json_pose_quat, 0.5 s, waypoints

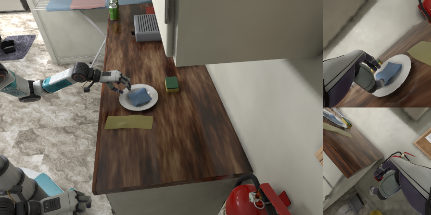R 541 122 67, 15 27 -95, 45 84 31, 32, tips 15 24 122, 23 71 123, 6 71 123, -9 32 78, -18 32 70. L 255 615 64, 38 38 -85, -64 -55 -53, 32, tips 15 -24 122, 23 -71 123, 6 -72 123, -9 -32 79, -18 -32 70. Camera 897 81 785, -42 55 -72, 79 61 0
{"right": {"position": [0.541, 0.122, 0.067], "rotation": [0.039, 0.240, 0.958, 0.153], "gripper": 0.032, "thumb": [0.015, 0.024, 0.122], "index": [0.023, 0.071, 0.123], "middle": [0.006, 0.071, 0.123], "ring": [-0.009, 0.032, 0.078], "little": [-0.018, 0.032, 0.070]}, "left": {"position": [0.255, 0.615, 0.064], "rotation": [0.260, -0.876, 0.395, -0.098], "gripper": 0.032, "thumb": [0.015, -0.024, 0.122], "index": [0.023, -0.071, 0.123], "middle": [0.006, -0.072, 0.123], "ring": [-0.009, -0.032, 0.079], "little": [-0.018, -0.032, 0.070]}}

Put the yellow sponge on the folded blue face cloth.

{"right": {"rotation": [0.038, 0.240, 0.958, 0.151], "gripper": 0.033, "index": [0.024, 0.071, 0.123], "little": [-0.018, 0.033, 0.071]}, "left": {"position": [0.247, 0.608, 0.086], "rotation": [0.259, -0.876, 0.395, -0.098], "thumb": [0.015, -0.023, 0.122], "index": [0.024, -0.072, 0.123], "middle": [0.006, -0.071, 0.123], "ring": [-0.009, -0.032, 0.078], "little": [-0.017, -0.032, 0.071]}}
